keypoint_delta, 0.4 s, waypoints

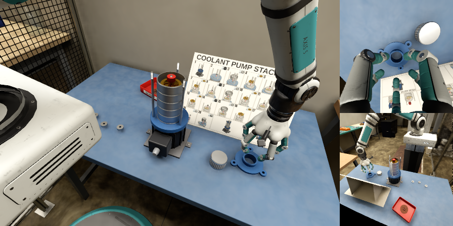R 311 488 369, -1 100 0, 6 0 100, 63, tips 0 -39 147, 38 -12 147, 24 32 147, -24 32 147, -38 -12 147. Base. Camera 584, 2 68 73, 100 -3 0

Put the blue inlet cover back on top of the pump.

R499565503508500503494500494t500501500i500500500m500500500r500499500l501500500 B500500500
